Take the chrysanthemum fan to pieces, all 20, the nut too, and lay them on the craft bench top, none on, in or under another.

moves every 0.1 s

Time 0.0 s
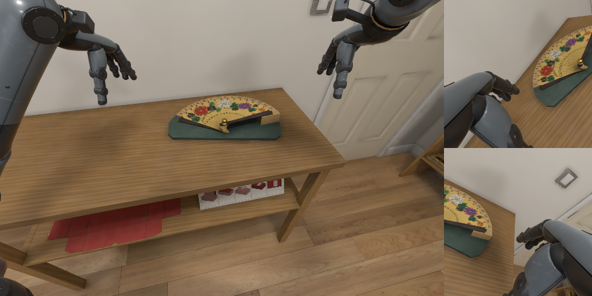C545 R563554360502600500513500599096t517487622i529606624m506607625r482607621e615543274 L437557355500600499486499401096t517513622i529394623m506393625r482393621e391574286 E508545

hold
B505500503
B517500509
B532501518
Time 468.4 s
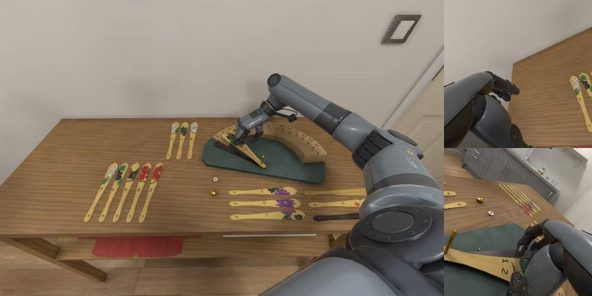C546 R522631382485599493406483471011t518527608i526566609m506544575r487540566e585576319 L378571300501600500542499409096t517513622i529394623m506393625r482393621e380581210 E475546

hold
hold
R500500499
hold
hold
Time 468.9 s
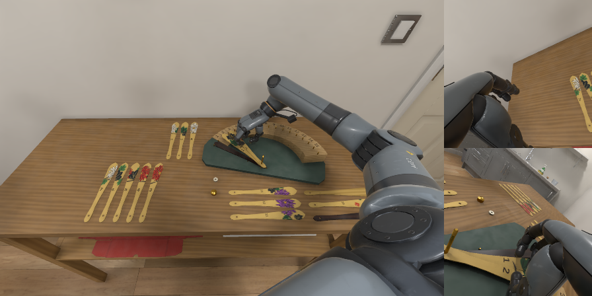C546 R522631382485599493406483471011t518527608i526566609m506544575r487540566e585576318 L378571300501600500542499409096t517513622i529394623m506393625r482393621e380581210 E475546

R501501500
R501503500
R501505499500500501500
R501506498500500502500
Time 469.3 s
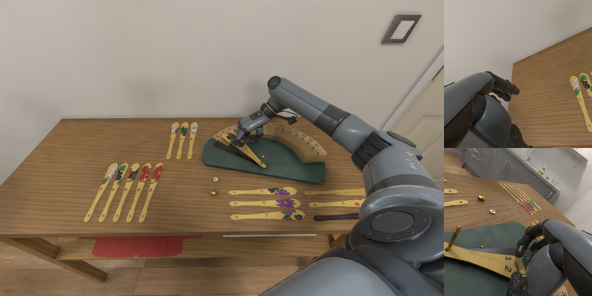C546 R522633382484598493406482471011t518527608i526566609m506544575r487540566e585577318 L378571300501600500542499409096t517513622i529394623m506393625r482393621e380581210 E475546

R501506498500500502500
R501506498500500502500
R501506499
R501506499501501501500e503500500
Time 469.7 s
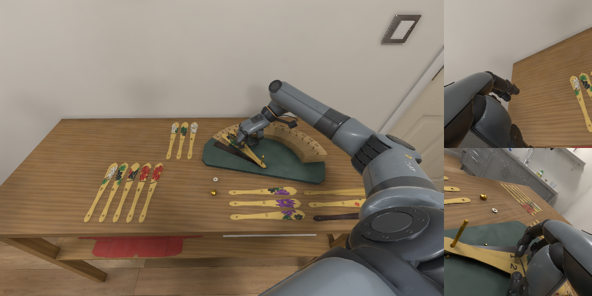C546 R523636381481598493406480471011t518527608i526566609m506544575r487540566e585578317 L378570300501600500542499409096t517513622i529394623m506393625r482393621e380581210 E475546

R500505500
R500504500
R499503500
R500503499
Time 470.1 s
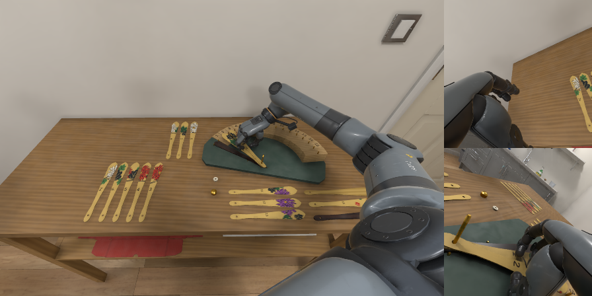C546 R523637381481598494406480472011t518527608i526566609m506544575r487540566e585578317 L378570300501600499542499409096t517513622i529394623m506393625r482393621e380581210 E475546

hold
hold
L500500500
R500501500
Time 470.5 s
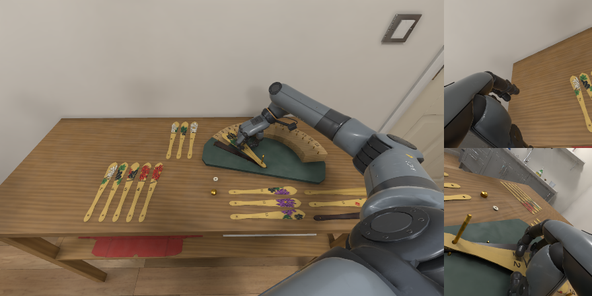C546 R523637381481598494406480472011t518527608i526566609m506544575r487540566e586578317 L378570300501600500542499409096t517513622i529394623m506393625r482393621e380581210 E475546

R501501500t500503500i500497500
Rt500505500i500495500
hold
R500501500i500495500
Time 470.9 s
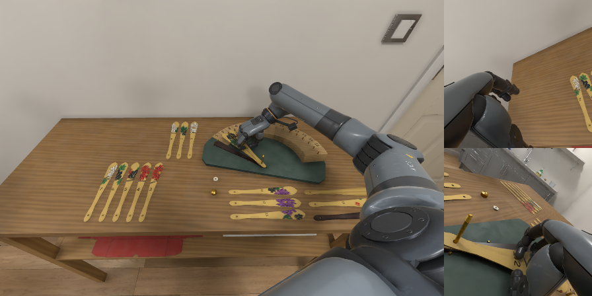C546 R523637381481598494406480472006t518531608i525562609m506544575r487540566e586578317 L378570300501600500542499409096t517513622i529394623m506393625r482393621e380581210 E475546

Rt500497500i500500501
Rt500499499i500498499m500500499
Rt500501498i500498498m500500497r500500497
Rt500503499i500497499
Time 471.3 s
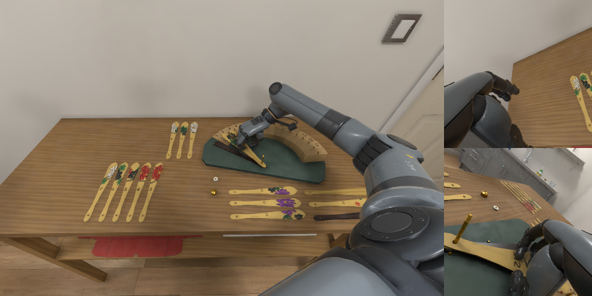C546 R523637381481598494406480472006t517530607i525560608m506544573r487540565e586578317 L378570300501600500542499409096t517513622i529394623m506393625r482393621e380581210 E475546

Rm500500497r500500497
Rm500500497r500500497
Ri500497499m500500497r500500497
Ri500496499m500500497
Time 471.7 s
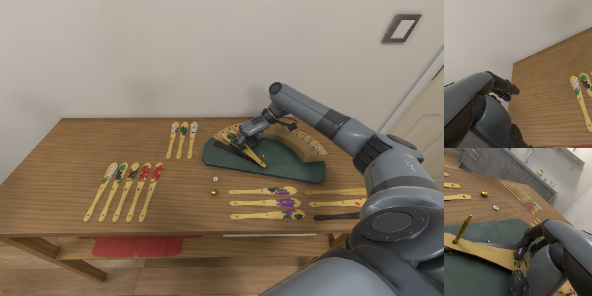C546 R523637381481598494406480472006t517530607i525560609m506544569r487540561e586578317 L378570300501600500542499409096t517513622i529394623m506393625r482393621e380581210 E475546

R499501500500499499500m500500497r500501498
R499500500501499497500
R499499500503500494500
R499499500504500492500
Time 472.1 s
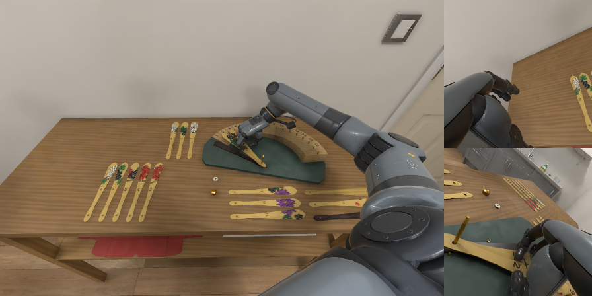C546 R523637381487599497405487471006t517529608i525559609m506544567r487541559e586577317 L378570300501600499542499409096t517513622i529394623m506393625r482393621e380581210 E475546

R499498500504500492500
R499498500503500492500
R499497500503500493500t501505499m500501499r500501499
R500496499502500495500
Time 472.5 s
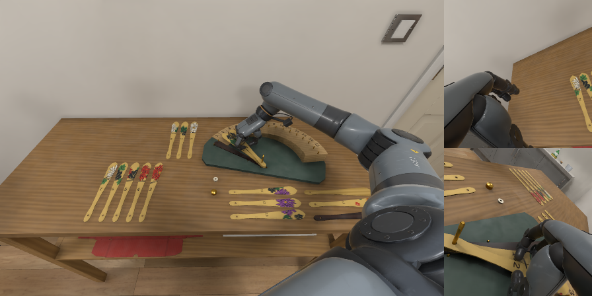C546 R523636381498600501405499470006t517530608i525559609m506544566r487542559e587574318 L378570300501600499542499409096t517513622i529394623m506393625r482393621e380581210 E475546

R500495499501500497500
R501495500
R501494500
R500493500
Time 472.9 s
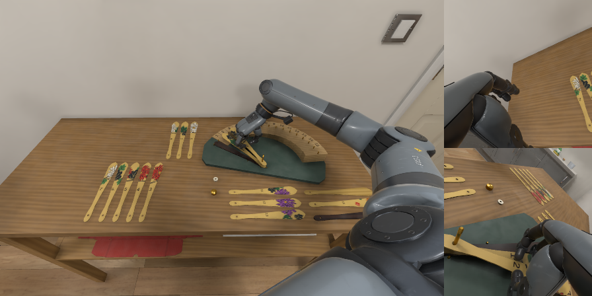C546 R523634381500600502405501470006t517530608i525560609m506545566r487542559e588573318 L378570300501600499542499409096t517513622i529394623m506393625r482393621e380581210 E475546

R500494500
R500496500
hold
hold
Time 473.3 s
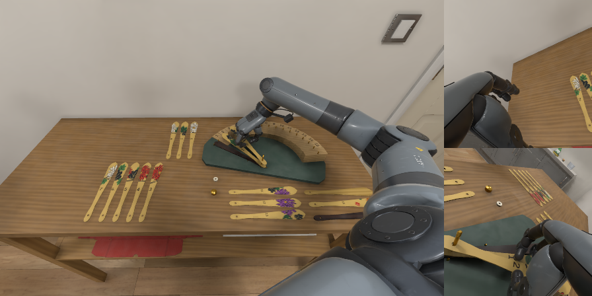C546 R523632381500600502405500470006t517530608i525560609m506545566r487542559e588573318 L378570300501600500542499409096t517513622i529394623m506393625r482393621e380581210 E475546

hold
R500498500
R500497500
R500495500
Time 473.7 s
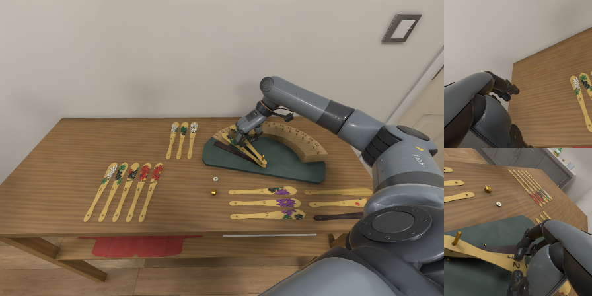C546 R523631381500600502405500470006t517530608i525560609m506545566r487542559e588572318 L378570300501600499542499409096t517513622i529394623m506393625r482393621e380581210 E475546

R499495500
R499494500
R500494500
R501494500
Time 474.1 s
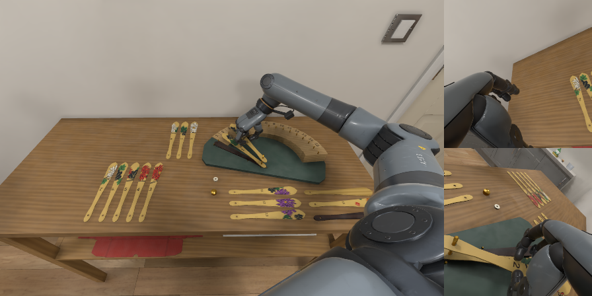C546 R523629381500600502405500470006t517530608i525560609m506545566r487542559e588571318 L378570300501600499542499409096t517513622i529394623m506393625r482393621e380581210 E475546

R500494500
R500494499
R500494499
R500494499
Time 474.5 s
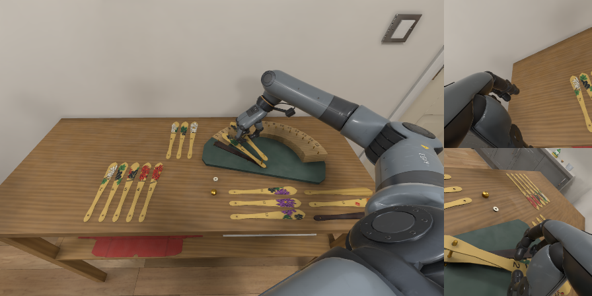C546 R523626381500600502405501470006t517530608i525560609m506545566r487542559e589570318 L378570300501600499542499409096t517513622i529394623m506393625r482393621e380581210 E475546

R500494500
R500494500
R500493500
R500492500
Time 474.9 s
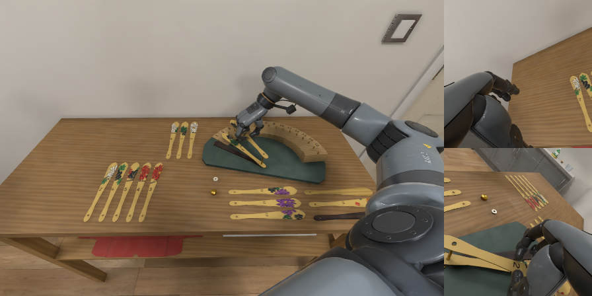C546 R523623381500600502405501470006t517530608i525560609m506545566r487542559e589569318 L378570300501600499542499409096t517513622i529394623m506393625r482393621e380581210 E475546

R500492500
R500493500
R500494500e502494500
hold
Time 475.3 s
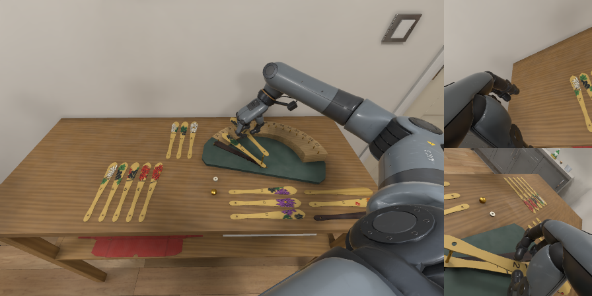C546 R523620381500600502405501470006t517530608i525560609m506545566r487542559e590567318 L378570300501600499542499409096t517513622i529394623m506393625r482393621e380580210 E475546

hold
hold
R498500498500501500500
R495500497
R491500495500502500500
